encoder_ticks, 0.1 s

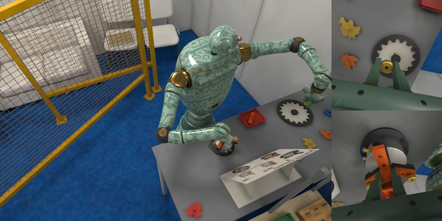R joints 69 47 -67 115 -118 100 100, 398 -133 963, -16 39 -91, -93 -37 1, 20. L joints 117 61 -109 91 -115 108 -104, 500 393 1054, 0 0 -100, -99 13 0, 25. Torso joints 334. Base. Camera 827 -711 2093, -55 28 -79, 50 86 -5
2831,2588,1287,3353,708,3181,3187,20,3383,2741,803,3078,741,3273,865,25,334,0,0,2048

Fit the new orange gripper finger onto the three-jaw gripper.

2823,2587,1284,3349,703,3173,3185,12,3383,2741,803,3077,741,3273,865,13,334,0,0,2048
